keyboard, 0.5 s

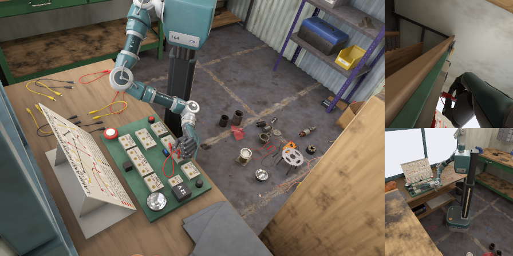R 67 943 690, -64 27 -72, 73 -8 -68, 0, tips 18 35 105, 19 56 107, 6 43 67, -10 40 60, -21 40 54. Base. Camera 1791, 10 74 67, 99 -14 0

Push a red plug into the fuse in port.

> d1 f1 middle 0 1 -3 ring 0 1 -3 little -1 1 -2
